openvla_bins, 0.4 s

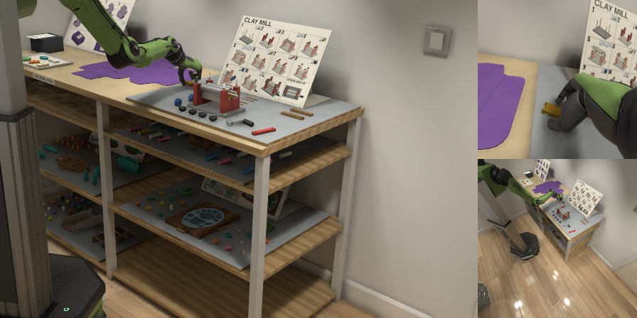R -193 -311 2373, -6 72 69, 90 -26 36, 23, tips 16 20 124, 15 72 125, 6 43 72, -10 41 63. Base. Camera 652, 3 -92 -38

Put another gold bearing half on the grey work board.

126 118 123 130 127 122 72 128 128 128 128 128 128 128 128 128 128 128 129 128 128 128
